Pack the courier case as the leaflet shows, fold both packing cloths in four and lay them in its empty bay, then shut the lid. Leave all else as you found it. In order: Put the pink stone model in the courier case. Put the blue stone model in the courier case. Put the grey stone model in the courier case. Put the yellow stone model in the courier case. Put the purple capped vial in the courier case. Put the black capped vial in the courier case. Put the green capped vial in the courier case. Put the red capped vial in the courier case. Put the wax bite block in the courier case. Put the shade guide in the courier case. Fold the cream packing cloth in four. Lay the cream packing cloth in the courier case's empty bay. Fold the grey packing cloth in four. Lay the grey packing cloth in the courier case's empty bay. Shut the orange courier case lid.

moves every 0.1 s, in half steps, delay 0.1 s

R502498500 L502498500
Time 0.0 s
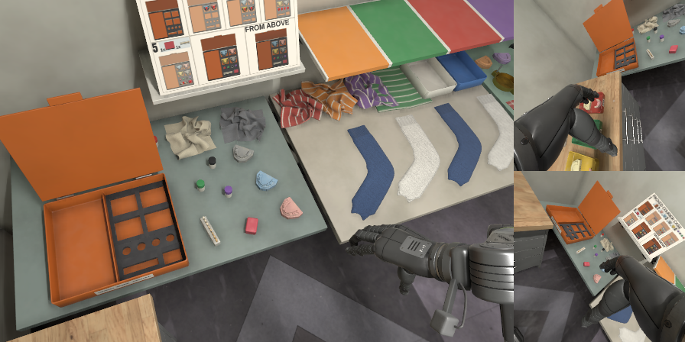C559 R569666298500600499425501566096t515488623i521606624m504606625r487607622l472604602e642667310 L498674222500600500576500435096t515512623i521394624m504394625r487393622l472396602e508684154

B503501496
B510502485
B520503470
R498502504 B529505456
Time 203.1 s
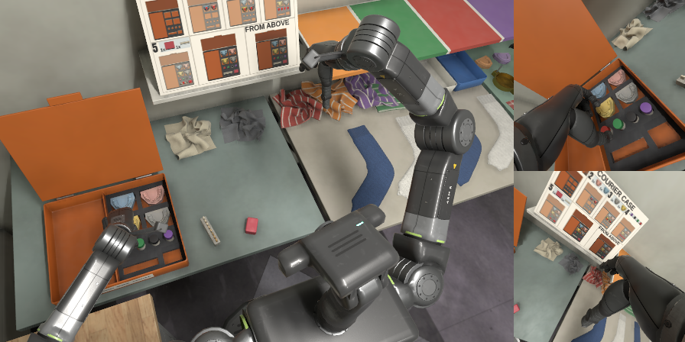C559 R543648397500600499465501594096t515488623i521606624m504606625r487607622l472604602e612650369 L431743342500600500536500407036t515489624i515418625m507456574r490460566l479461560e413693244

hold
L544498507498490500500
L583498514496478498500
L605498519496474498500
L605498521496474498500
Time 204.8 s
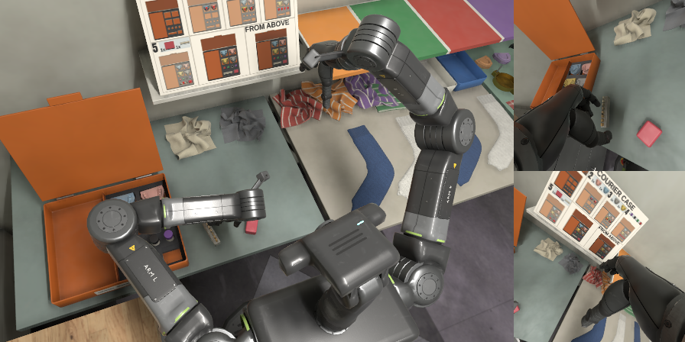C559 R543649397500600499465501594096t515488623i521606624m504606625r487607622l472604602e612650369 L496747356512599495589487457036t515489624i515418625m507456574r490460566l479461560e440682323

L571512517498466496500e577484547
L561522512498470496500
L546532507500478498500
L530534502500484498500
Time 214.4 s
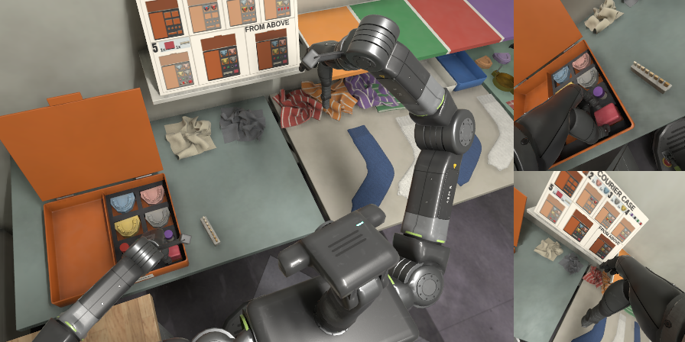C559 R543648397500600499465501594096t515488623i521606624m504606625r487607622l472604602e612650369 L452763334519597486535480408018t516476624i516431625m507455563r490457556l478459551e412693251

L502506500
L502506500
hold
L502500498
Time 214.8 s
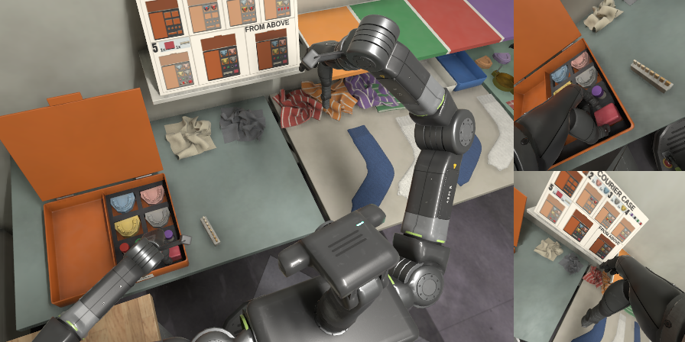C559 R543648397500600499465501594096t515488623i521606624m504606625r487607622l472604602e612650369 L452765334519597486535480408018t516476624i516431625m507455563r490457556l478459551e412694252

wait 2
Lt501481495i502520494
L500498500t500494499i500507499
Lt500501500i500499500
Lt500501500i500499500
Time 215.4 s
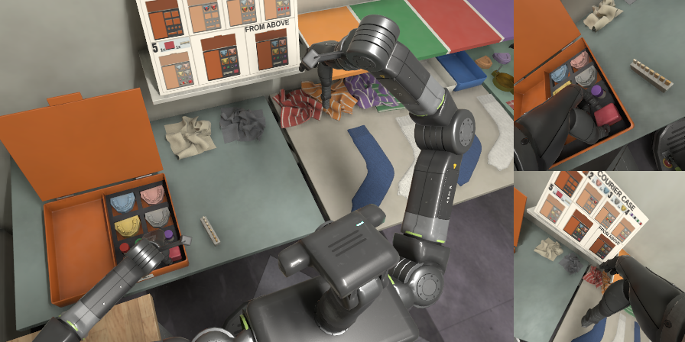C559 R543648397500600499465501594096t515488623i521606624m504606625r487607622l472604602e612650369 L452765334519597486535480408018t516477624i516431625m507455563r490457556l478459551e412694251

Lt500502500i500498500
Lt500502500i500498500
Lt500503500i500497500
Li500498500m500500501r500500501l500500501
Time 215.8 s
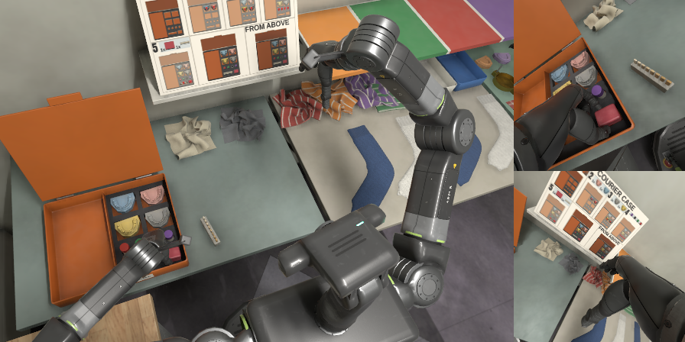C559 R543648397500600499465501594096t515488623i521606624m504606625r487607622l472604602e612650369 L452765334519597486535480408022t516479624i516428626m507455563r490457556l478459551e412694251

Lm500501505r500502504
Lm500501506r500501504
Lr500500503l500501501
Lt499501500r500500502l500501501
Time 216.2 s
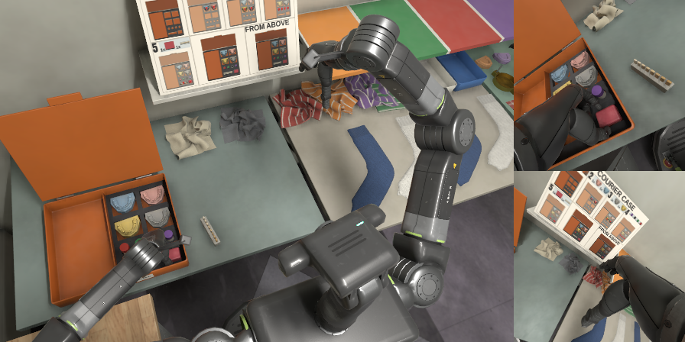C559 R543648397500600499465501594096t515488623i521606624m504606625r487607622l472604602e612650369 L452765334519597486535480408024t516480624i516426626m507456567r490459559l478459552e412694251

Ll500500502
L502494498l500500502
L502480498r500501501
L502464498
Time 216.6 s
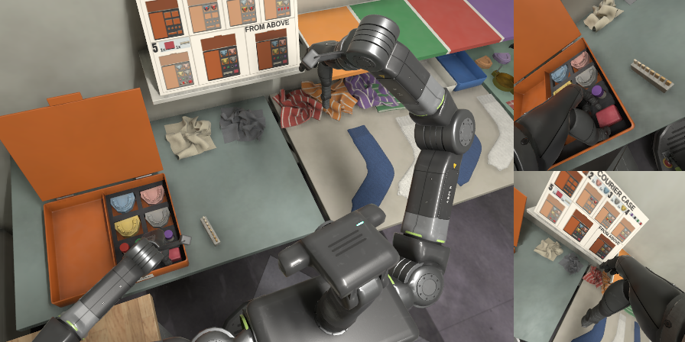C559 R543648397500600499465501594096t515488623i521606624m504606625r487607622l472604602e612650369 L452765334519597486535480408024t515481624i516426626m507456569r490459561l478459554e412694251

L502454500m500500502r500500502l500500502
L504452500i499500500m500500504r500500502
L504452502
L506454502500502500500t500499500m500500503r500501503l500500502
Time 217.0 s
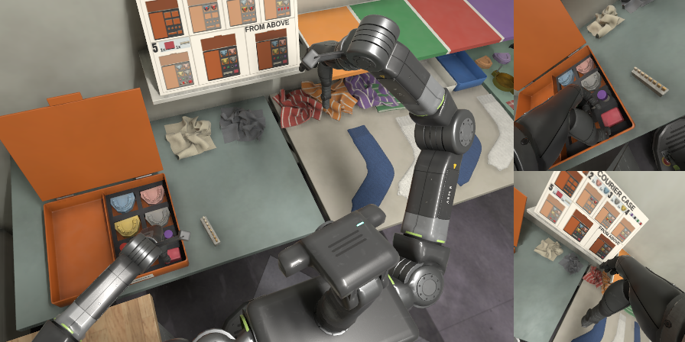C559 R543648397500600499465501594096t515488623i521606624m504606625r487607622l472604602e612650369 L452756334519597487535480408025t515481624i515426626m507456572r490459563l478459556e412693249

L511464509500512500500l501501503
L519474513502524500500e497488516
L523484516502530498500r500500501l501501502e497486518
L527490518504534498500
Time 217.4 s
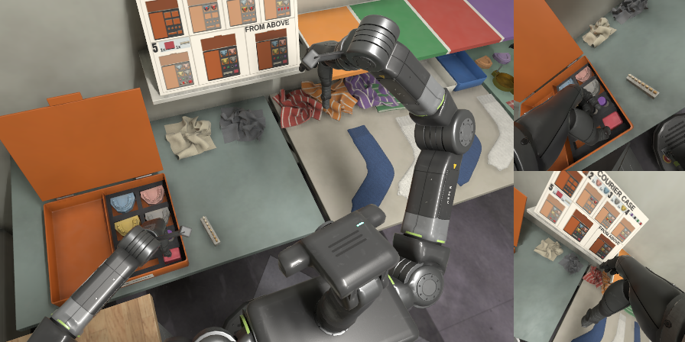C559 R543648397500600499465501594096t515488623i521606624m504606625r487607622l472604602e612650369 L455749336517597485524481405024t515480624i515426626m507456574r490460565l479460559e412691251

L527496518504536498500
L529498518504536500500
L529498518504534500500
L531496518502534498500
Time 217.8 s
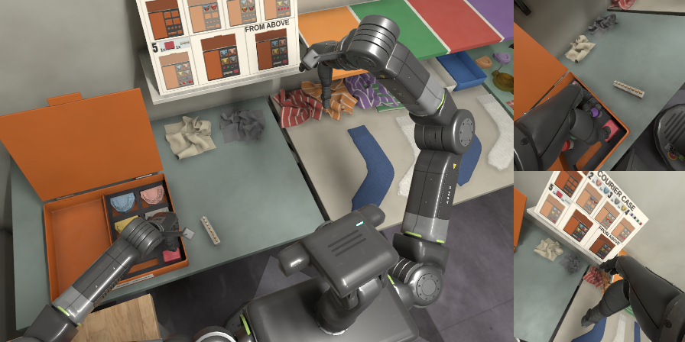C559 R543648397500600499465501594096t515488623i521606624m504606625r487607622l472604602e612650369 L460748340514598484498484401024t515480624i515426626m507456574r490460566l479461560e411689256

L529496518502536498500
L529498520504536498500
L531500520504536498500
L531502518504534498500
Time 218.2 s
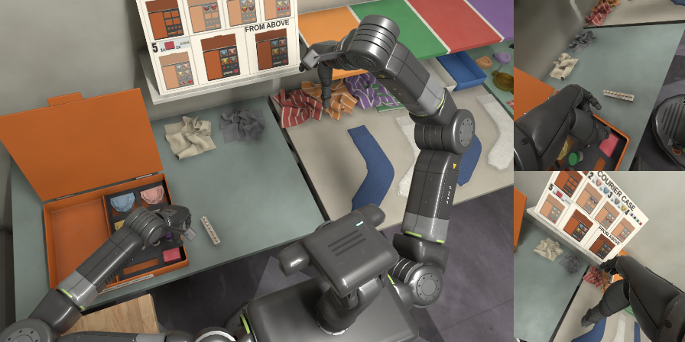C559 R543648397500600499465501594096t515488623i521606624m504606625r487607622l472604602e612650369 L466748344511598482473486405024t515480624i515426626m507456574r490460566l479461560e411688263

L531504520504534498500
L531506520504534496500e505494542
L533506520504536496500
L531508520502536496500
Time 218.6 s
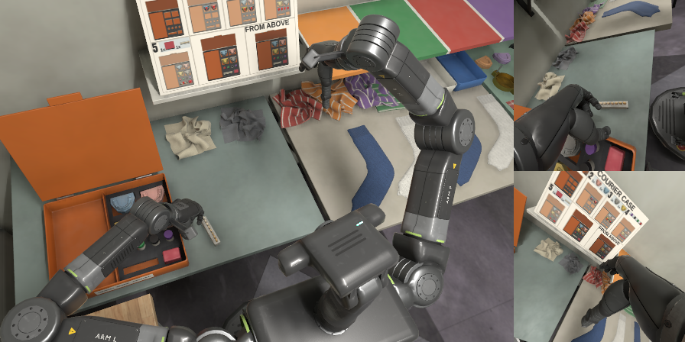C559 R543648397500600499465501594096t515488623i521606624m504606625r487607622l472604602e612650369 L472750349508598483449489415024t515480624i515426626m507456574r490460566l479461560e412687272

L531512520502534496500
L533514520504534494500
L531516518504534494500
L527520514502534496500
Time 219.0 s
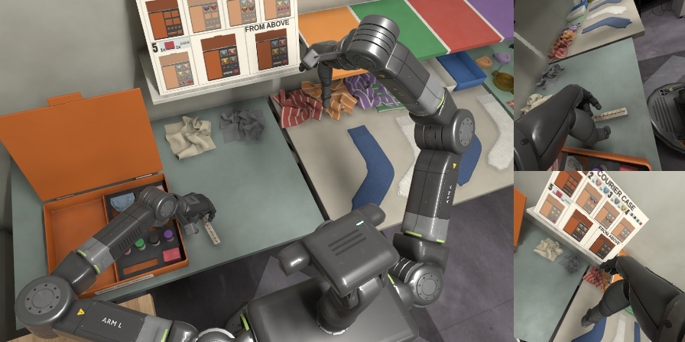C559 R543649397500600499465501594096t515488623i521606624m504606625r487607622l472604602e612650369 L478753353507598483428493431024t515480624i515426626m507456574r490460566l479461560e414689282

L521528509502530498500
L516536505502524500500
L510526501500514500500
hold
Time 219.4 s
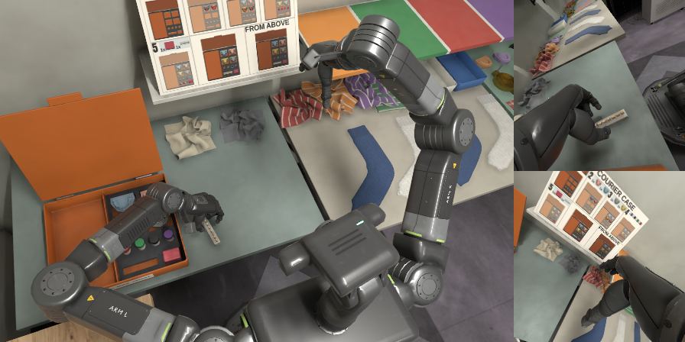C559 R543649397500600499465501594096t515488623i521606624m504606625r487607622l472604602e612650369 L482760355504598483416494447024t515480624i515426626m507456574r490460566l479461560e416693290

hold
hold
hold
L500498500
hold
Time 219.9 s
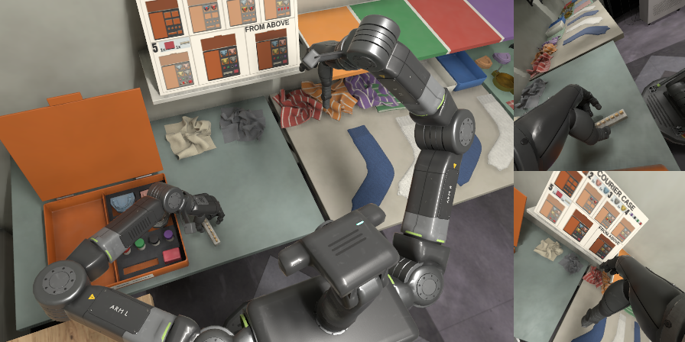C559 R543648397500600499465501594096t515488623i521606624m504606625r487607622l472604602e612650369 L482760355504598482415494447024t515480624i515426626m507456574r490460566l479461560e416694291

L500498498
hold
hold
hold
L500510498
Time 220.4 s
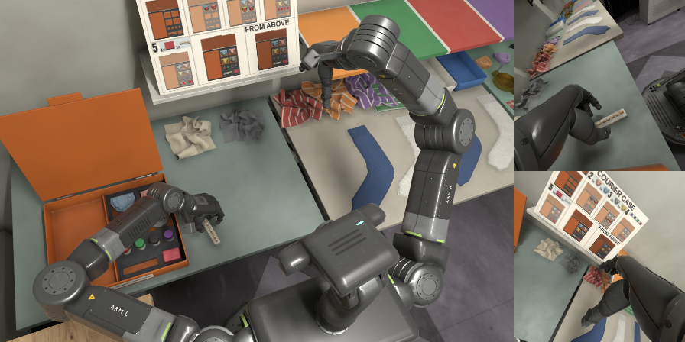C559 R543648397500600499465501594096t515488623i521606624m504606625r487607622l472604602e612650369 L482760355504598482415494447024t515480624i515426626m507456574r490460566l479461560e416694291

L500520498e502502504
L502524500
L502520500
L502520500
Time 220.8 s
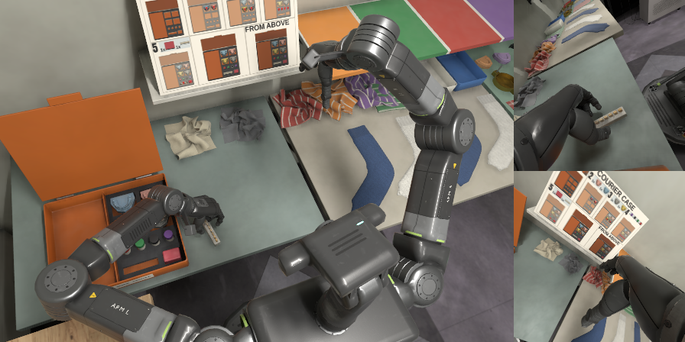C559 R543648397500600499465501594096t515488623i521606624m504606625r487607622l472604602e612650369 L482764355504598482415494447024t515480624i515426626m507456574r490460566l479461560e417695292

L500518500
L500518498
L500518498
hold
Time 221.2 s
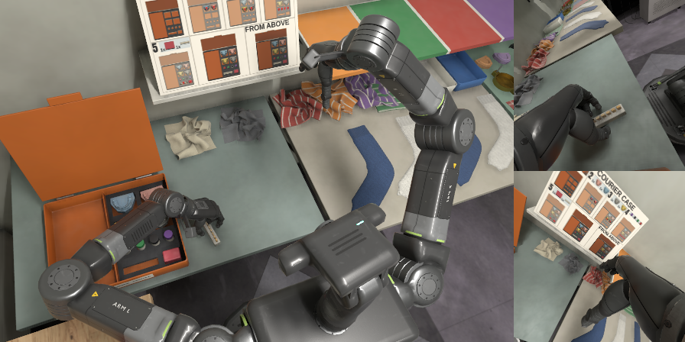C559 R543649397500600499465501594096t515488623i521606624m504606625r487607622l472604602e612650369 L482769355504598482415494447024t515480624i515426626m507456574r490460566l479461560e417697292

hold
hold
Lt500495500i500506500
hold
Li500506500
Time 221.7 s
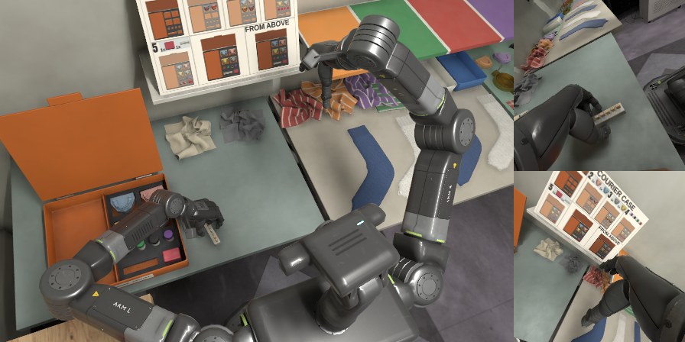C559 R543648397500600499465501594096t515488623i521606624m504606625r487607622l472604602e612650369 L482769355504598482415494447021t515478624i515429626m507456574r490460566l479461560e417698293

Lt499496500i500507500
Lt499496500i500506500
Lt500496500i501507500
Lt500496500i501507500
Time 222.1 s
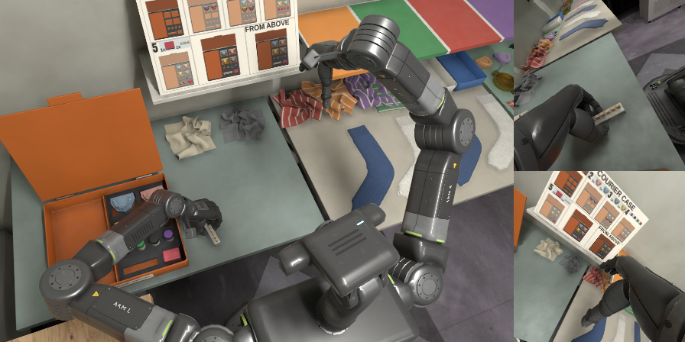C559 R543648397500600499465501594096t515488623i521606624m504606625r487607622l472604602e612650369 L482769355504598482415494447012t515473624i515436626m507456574r490460566l479461560e417698293

Lt500496500i501507500
Lt500499500i500503499
Lt501490497i501511496m500500499r500500499l500500499
Lt502480494i503519492m500500497r500500497l500500497
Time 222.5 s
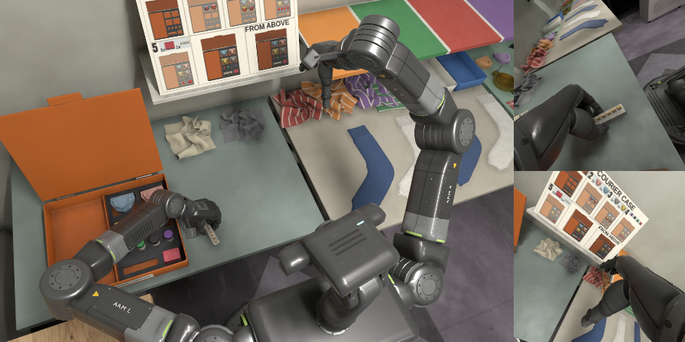C559 R543648397500600499465501594096t515488623i521606624m504606625r487607622l472604602e612650369 L482769355504598482415494447009t515472625i516440626m507456574r490460566l479461560e417698293

Lt503473490i505525489
Lm500500497r500500497l501500497
L502498498i505525489m500500497r500500497l501499498
Lm500500497l501499498
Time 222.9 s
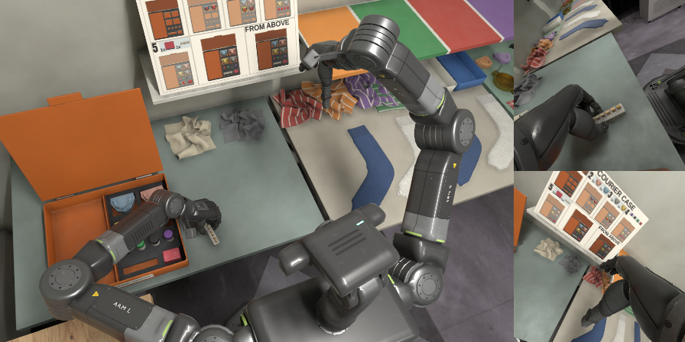C559 R543649397500600499465501594096t515488623i521606624m504606625r487607622l472604602e612650369 L482770355504598482415494447006t515470624i516441626m507456570r491460562l479460556e417698293

Lm500500497r500500497l500500498
Lm500500497r500500497l500500498
L500490498
L500476498m500500497r499499498l500499498
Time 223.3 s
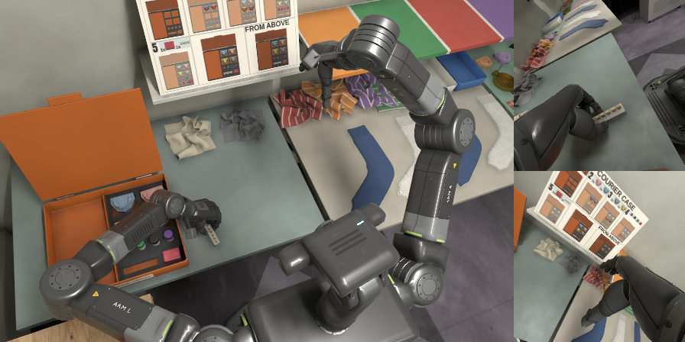C559 R543648397500600499465501594096t515488623i521606624m504606625r487607622l472604602e612650369 L482769355504598482415494447006t515470624i516441626m507456567r491460559l479460554e417698292

L502464500
L502460498m500500497l500499498
L500460496m500499498r500499499
L498462496
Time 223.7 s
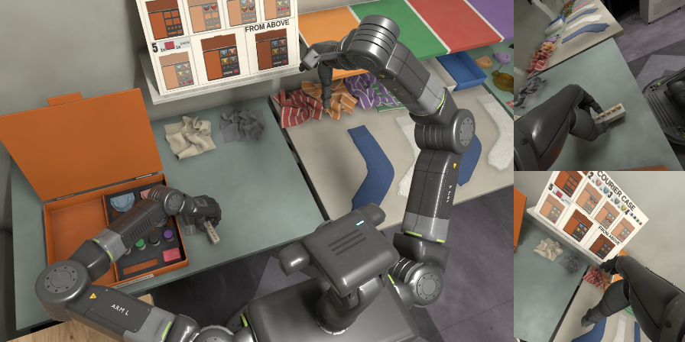C559 R543648397500600499465501594096t515488623i521606624m504606625r487607622l472604602e612650369 L482762355504598482415494447006t515470624i516441626m507456564r490459557l478459552e417695291

L495460492500496500500e493478484
L485456485500486500500t502475491r500499499e490472469
L473454480498478502500
L468456476498472502500
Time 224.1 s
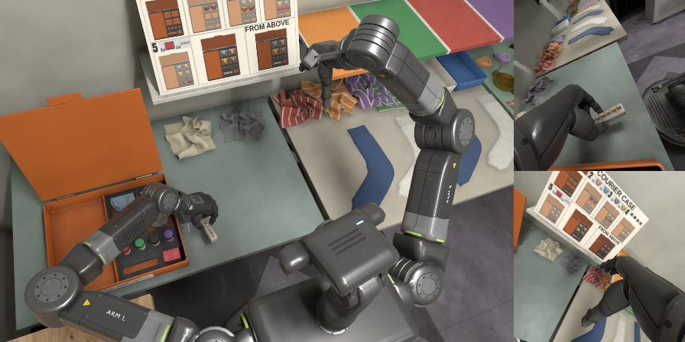C559 R543648397500600499465501594096t515488623i521606624m504606625r487607622l472604602e612650369 L479754353505598483419494442007t515470624i516441626m507455563r490458556l478459551e415691287

L464466474498470502500
L462480473498468502500
L462488475498466502500
L461492477498464502500
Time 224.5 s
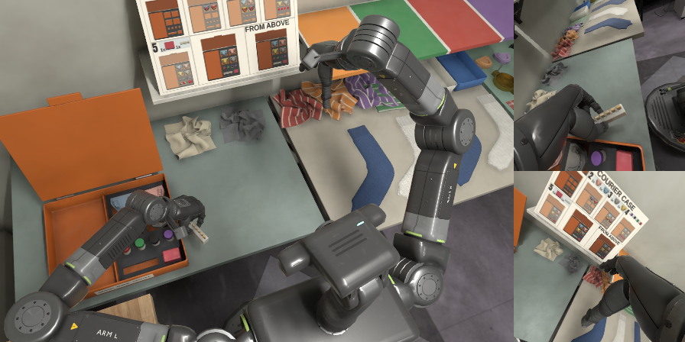C559 R543648397500600499465501594096t515488623i521606624m504606625r487607622l472604602e612650369 L471748348508598483435492425007t515470624i516441626m507455563r490458556l478459551e412688275

L461494477498464500500
L462496475498464500500
L462496473498466502500
L464494474498466502500
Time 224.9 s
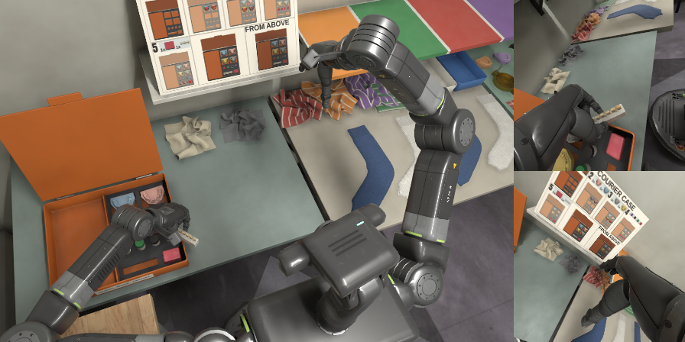C559 R543649397500600499465501594096t515488623i521606624m504606625r487607622l472604602e612650369 L463747343512598484457491410007t515470624i516441626m507455563r490458556l478459551e411689262

L464494474500466502500
L464494476500466502500
L464496476498466502500
L462498475498464502500
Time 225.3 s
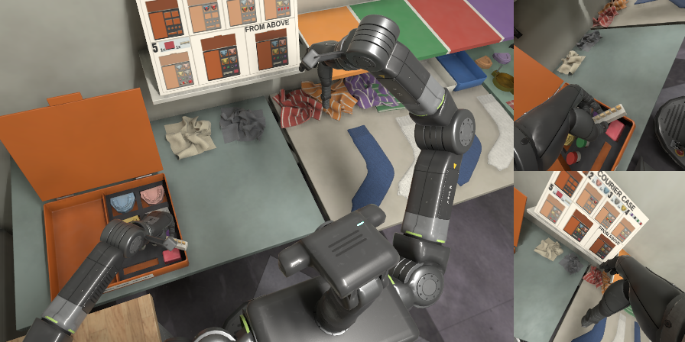C559 R543648397500600499465501594096t515488623i521606624m504606625r487607622l472604602e612650369 L455747338515598487481490402007t515470624i516441626m507455563r490458556l478459551e412691250

L462500475498464502500
L460500475498466500500
L458500473498466500500
L456502473498466500500
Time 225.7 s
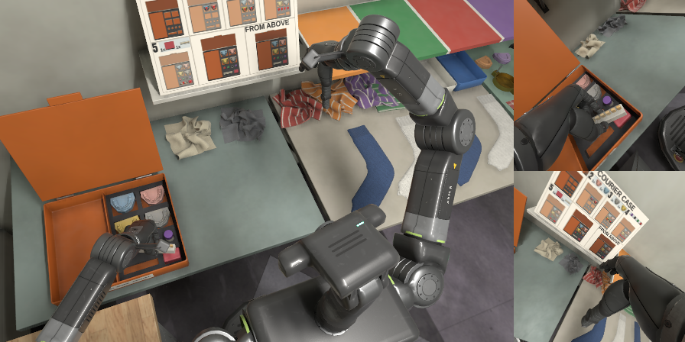C559 R543648397500600499465501594096t515488623i521606624m504606625r487607622l472604602e612650369 L446747333518598490507489401007t515470624i516441626m507455563r490458556l478459551e414693240

L458504475498466502500
L459508477498464502500e514512467
L465514482498470500500e512512475
L475524488498484500500e509508485
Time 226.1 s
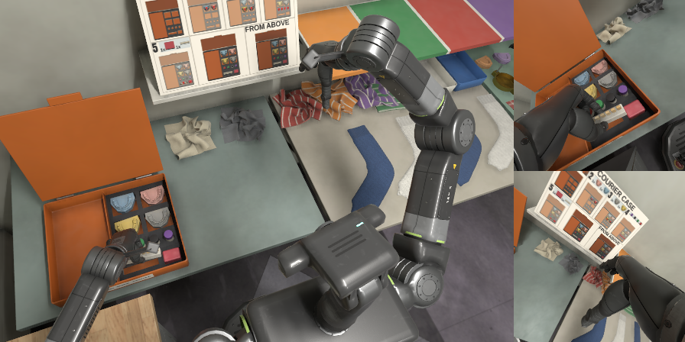C559 R543649397500600499465501594096t515488623i521606624m504606625r487607622l472604602e612650369 L437749328520598494532488406007t515470624i516441626m507455563r490458556l478459551e417695231

L484532495500494500500e504502494
L494538498e500500500
L498538498e498498504
L500538500e500500506
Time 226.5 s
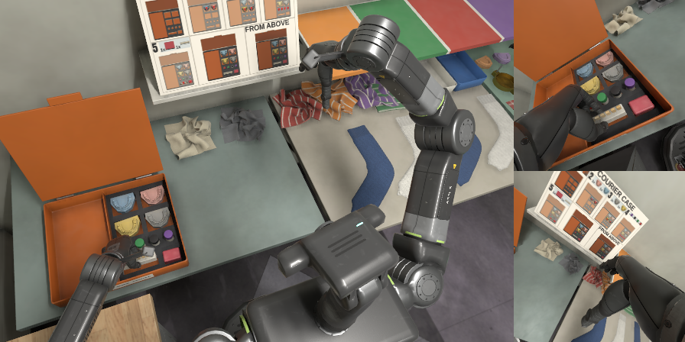C559 R543648397500600500465501594096t515488623i521606624m504606625r487607622l472604602e612650369 L433757327521598494537487408007t515470624i516441626m507455563r490458556l478459551e418696229

L500528500500500502500
L500512500
hold
hold
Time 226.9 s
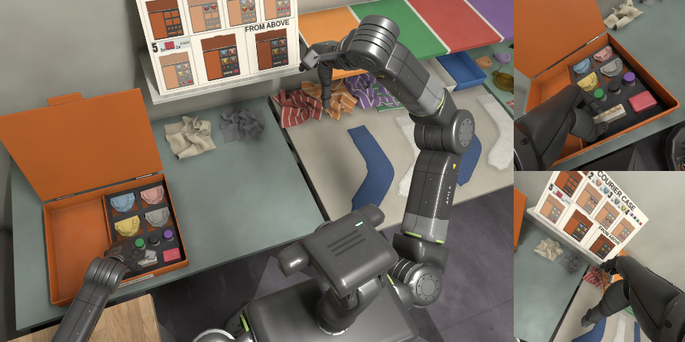C559 R543648397500600500465501594096t515488623i521606624m504606625r487607622l472604602e612650369 L433762327520598494537487408007t515470624i516441626m507455563r490458556l478459551e417696230

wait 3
L502498500
hold
hold
L502500502500498500500
L502504502
L500504502
L500504502
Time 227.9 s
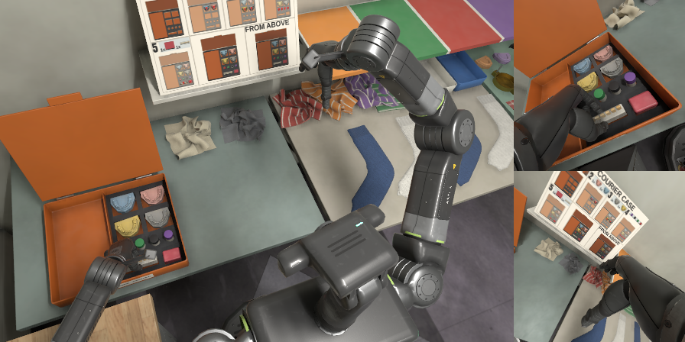C559 R543648397500600500465501594096t515488623i521606624m504606625r487607622l472604602e612650369 L433762327520598495538487408007t515470624i516441626m507455563r490458556l478459551e417696231

L502504502
L504506500
L504506500
L502506500
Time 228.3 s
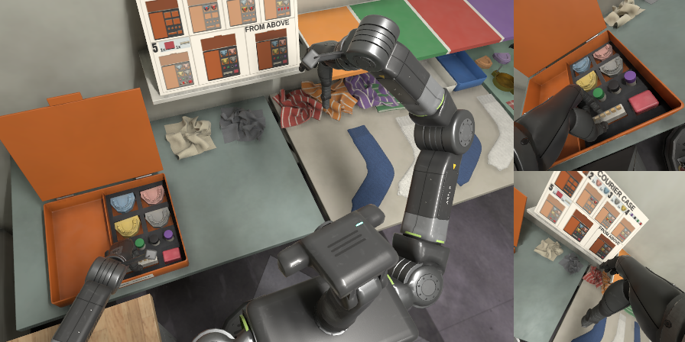C559 R543648397500600500465501594096t515488623i521606624m504606625r487607622l472604602e612650369 L433764327520598495538487408007t515470624i516441626m507455563r490458556l478459551e417696232

L500506500
L502506498
Lt504475491r500499499
hold
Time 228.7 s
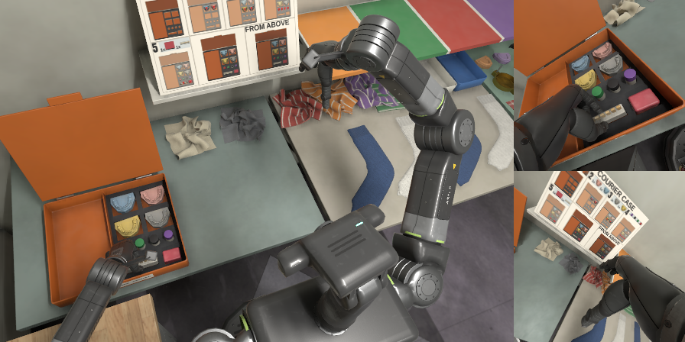C559 R543648397500600499465501594096t515488623i521606624m504606625r487607622l472604602e612650369 L433766327520598495538487408007t515470624i516441626m507455563r490458556l478459551e417696232

hold
L500498500
L500500500
hold
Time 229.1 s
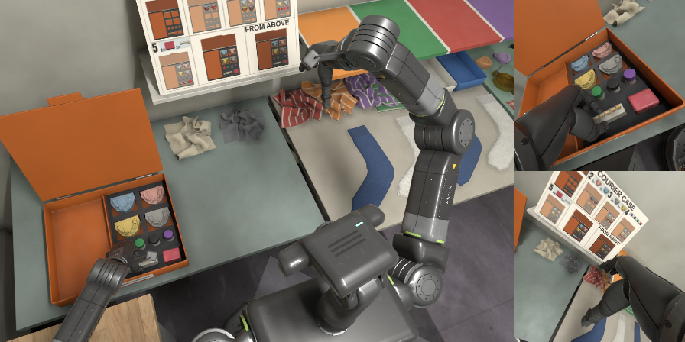C559 R543648397500600500465501594096t515488623i521606624m504606625r487607622l472604602e612650369 L433766327520598495538487408007t515470624i516441626m507455563r490457556l478459551e417696232

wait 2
Lt501487496i502513495
L502498500t501500500i500501500
Lt500501500i500499500
Lt500502500i500499500
Lt500501500i500498500
